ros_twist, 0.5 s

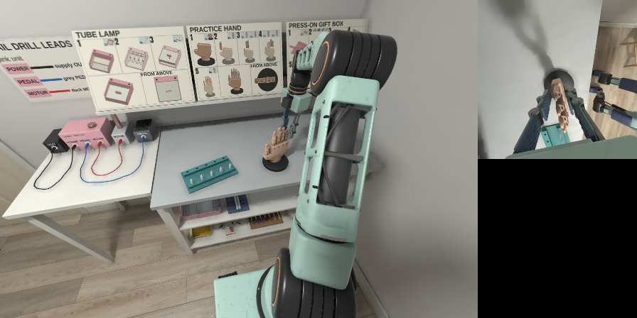R 584 -198 179, -1 0 -100, -95 -32 1, 33. Camera -1 121 662, 68 -12 -72, -18 -98 0

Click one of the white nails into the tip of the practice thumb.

twist: {linear: {x: -0.006, y: 0.066, z: 0.151}, angular: {x: 0.00, y: 0.00, z: 0.00}}
gripper: {position: 0.033}
